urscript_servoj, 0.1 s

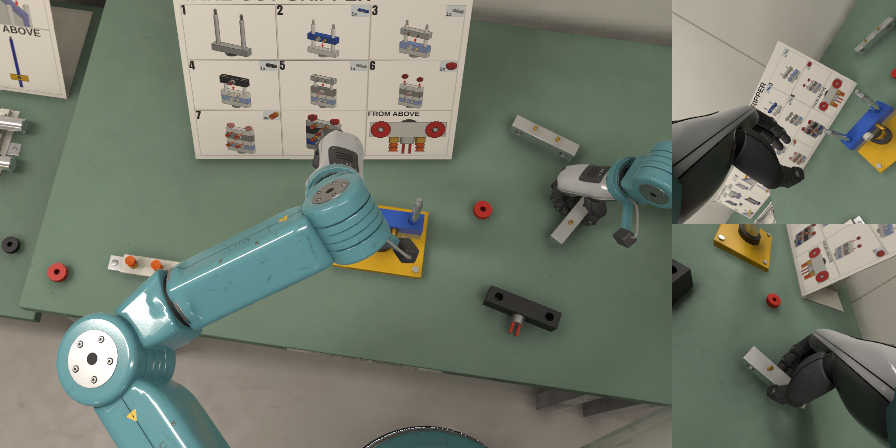R joints 67 56 -80 97 69 -55 6, 482 -272 840, -20 -16 -97, 77 58 -26, 21, tips 15 28 125, 21 64 126, 4 64 126. L joints 86 33 -67 115 49 -98 44, 515 130 1082, 11 26 -96, -94 35 -1, 40, tips 16 -19 124, 22 -75 126, 4 -75 125. Torso joints 318. Base. Camera 174 193 1960, 31 -7 -95, -20 -98 1
servoj([1.1673, 0.9736, -1.3966, 1.6946, 1.2088, -0.9669, 0.0981]) # right
rq_move(199) # right
set_thumb([0.015, 0.028, 0.125]) # right
set_index([0.021, 0.064, 0.126]) # right
set_middle([0.004, 0.064, 0.126]) # right
servoj([1.5095, 0.5763, -1.1709, 2.0056, 0.8521, -1.7134, 0.7671]) # left
rq_move(147) # left
set_thumb([0.016, -0.019, 0.124]) # left
set_index([0.022, -0.075, 0.126]) # left
set_middle([0.004, -0.075, 0.125]) # left
set_torso([0.318])
set_base([0.000, 0.000, 0.0000])

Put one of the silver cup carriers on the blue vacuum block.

servoj([1.1655, 0.9728, -1.3976, 1.6926, 1.2080, -0.9657, 0.0975]) # right
rq_move(247) # right
set_thumb([0.017, 0.047, 0.119]) # right
set_index([0.021, 0.050, 0.122]) # right
set_middle([0.004, 0.058, 0.123]) # right
